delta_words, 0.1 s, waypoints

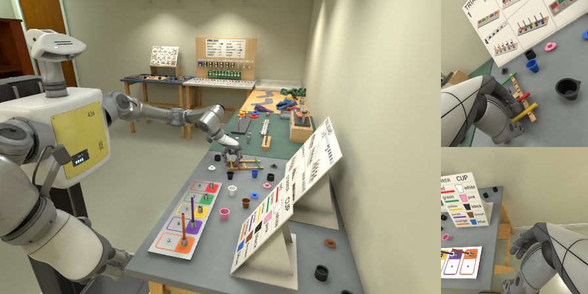R -206 357 352, -11 72 69, 77 50 -40, 47, tips 13 19 134, 25 82 136, 7 82 135, -10 43 71. L 59 555 1073, 0 100 7, -100 1 -6, 15, tips 16 -35 134, 26 -66 135, 7 -67 135, -11 -44 71. Base. Camera 579, 1 40 92, 100 -1 0

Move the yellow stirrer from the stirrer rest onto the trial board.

R right 0 close 1t499499500i500500500m500500500r500500501 L down 4 tipaway 0 close 7t501496500i500504500m500504500r500500500 B500500500
